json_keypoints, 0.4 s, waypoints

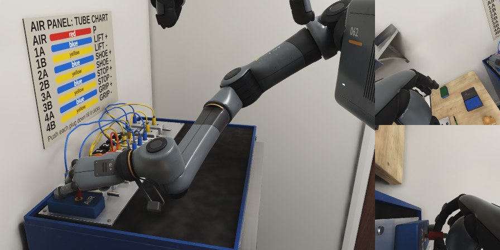R 712 0 56, 59 -53 -61, 79 51 33, 0, tips 15 34 107, 25 56 109, 6 45 64, -14 43 57. L 420 331 442, 0 0 -100, -100 0 0, 96, tips 17 13 122, 29 -106 123, 6 -107 125, -18 -107 121. Base. Camera 460 652 453, 1 -94 -35, -100 -1 0
{"right": {"points": [640.7, 63.7, 129.5, 703.8, -4.8, 53.1, 719.7, 5.4, 59.7], "thumb": [15.0, 33.9, 107.3], "index": [24.7, 55.9, 109.2], "middle": [5.6, 44.9, 63.9], "ring": [-13.6, 43.1, 56.8]}, "left": {"points": [419.8, 331.3, 561.7, 362.2, 331.1, 441.5, 478.2, 331.2, 441.9], "thumb": [16.9, 12.6, 122.0], "index": [29.1, -106.0, 123.5], "middle": [5.6, -106.9, 124.6], "ring": [-18.0, -107.0, 121.0]}, "base": [0.0, 0.0, 0.000]}

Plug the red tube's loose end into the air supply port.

{"right": {"points": [641.2, 63.1, 128.6, 704.0, -5.1, 51.8, 720.2, 5.3, 58.4], "thumb": [17.3, 39.5, 105.2], "index": [24.7, 50.4, 106.7], "middle": [5.6, 45.1, 64.5], "ring": [-13.5, 43.2, 56.8]}, "left": {"points": [421.0, 331.8, 561.2, 363.3, 331.5, 441.1, 479.3, 331.6, 441.4]}, "base": [0.0, 0.0, 0.001]}
